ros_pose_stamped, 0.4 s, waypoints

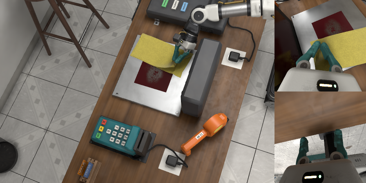R 400 46 53, 0 0 -100, 0 -100 0, 72. L 665 484 71, 24 73 -64, 81 -51 -28, 0. Camera 437 1037 1256, 26 -29 -92, -92 -36 -14
right_pose: {position: {x: 0.3996, y: 0.0461, z: 0.0533}, orientation: {x: 1.000, y: 0.000, z: -0.001, w: 0.001}}
right_gripper: {position: 0.0720}
left_pose: {position: {x: 0.6655, y: 0.4843, z: 0.0705}, orientation: {x: -0.820, y: -0.385, z: -0.290, w: 0.308}}
left_gripper: {position: 0.0004}

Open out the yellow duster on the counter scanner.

right_pose: {position: {x: 0.3995, y: 0.0460, z: 0.0533}, orientation: {x: 1.000, y: 0.000, z: -0.001, w: 0.000}}
left_pose: {position: {x: 0.6619, y: 0.4532, z: 0.1004}, orientation: {x: -0.922, y: -0.193, z: -0.201, w: 0.270}}
